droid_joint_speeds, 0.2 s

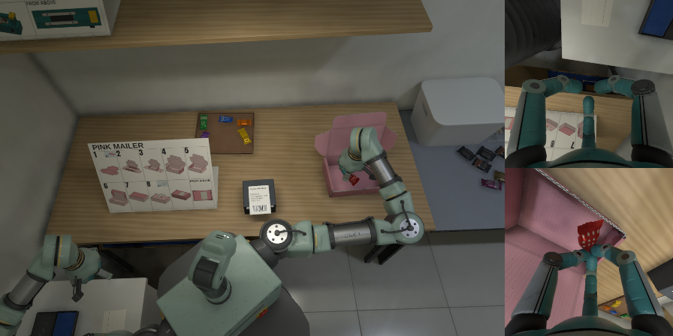R joints 90 130 -69 116 -131 131 61, 94 -612 116, 7 -5 -100, 52 85 -1, 0, tips 0 -6 143, 12 5 146, -1 5 142. L joints 105 57 -75 130 -114 133 119, 340 251 161, 0 0 -100, -1 100 0, 21, tips 0 18 132, 16 -10 133, -16 -9 133. Torso joints 243. Base. Camera -172 3 1192, 41 -29 -86, -64 -77 -4

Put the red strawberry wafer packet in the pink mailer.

[0.07, -0.02, -0.12, 0.00, -0.03, -0.07, 0.04, 1.00, 0.000, 0.000, 0.000, 0.000, 0.000, 0.000, 0.000, 0.000, 0.000, 0.00, 0.00, 0.00, 0.00, 0.00, 0.00, 0.00, 0.86, 0.000, 0.000, 0.000, 0.000, 0.000, 0.000, 0.000, 0.000, 0.000, 0.000, 0.000, 0.000, 0.00]
